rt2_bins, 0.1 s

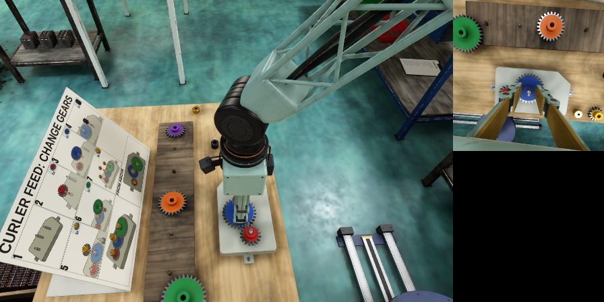R 757 -346 59, 0 0 -100, -6 -100 0, 40. Base. Camera 808 -12 719, -3 -62 -78, -100 6 -1

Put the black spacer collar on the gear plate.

0 128 128 131 128 128 128 198 128 128 128
